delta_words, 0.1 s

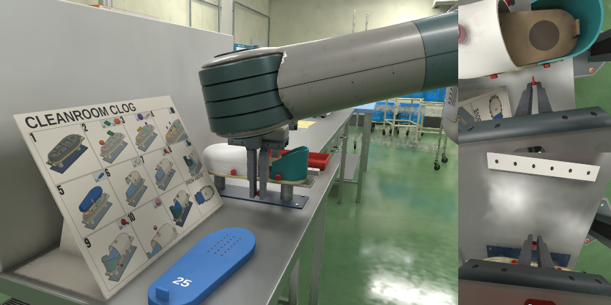R 122 291 1026, -7 99 -11, 91 2 -42, 12. L 72 290 814, 4 100 9, 93 0 -37, 12. Base. Camera 339, 0 23 97, 100 -1 0

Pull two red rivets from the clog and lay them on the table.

R left 4 down 30 near 4 tipaway 7 ccw 2 tipright 4 close 12 L right 18 down 30 near 9 tipnear 5 cw 1 tipleft 2 close 12 B500500500
